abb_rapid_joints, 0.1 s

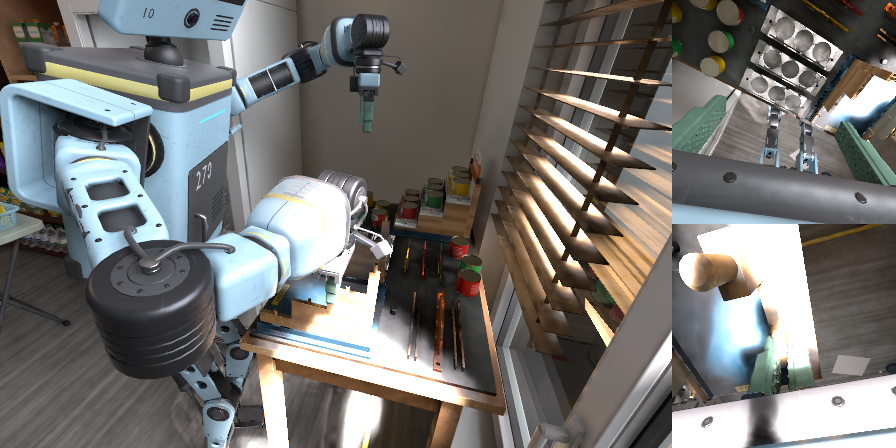R joints 83 55 -77 119 82 -93 78, 383 -248 140, -4 2 -100, -28 -96 0, 9. L joints 124 31 -88 90 110 -102 62, 462 146 389, 0 -1 -100, 0 -100 1, 110. Torso joints 502. Base. Camera 381 -741 551, 1 89 -46, 100 0 2
T_ROB_R: MoveAbsJ [82.6,55.5,-77.5,119.0,81.8,-92.6,78.2], vmax, fine, tool0;
T_ROB_R: g_MoveTo 8.8;
T_ROB_L: MoveAbsJ [123.8,30.7,-88.2,90.1,109.7,-102.4,61.9], vmax, fine, tool0;
T_ROB_L: g_MoveTo 110.0;
Set_torso [501.6];
Set_base [0.0,0.0,0.0];

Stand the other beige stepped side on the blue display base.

T_ROB_R: MoveAbsJ [81.4,55.7,-78.2,121.2,78.7,-91.5,80.1], vmax, fine, tool0;
T_ROB_R: g_MoveTo 0.0;
Set_base [0.0,-0.1,0.0];
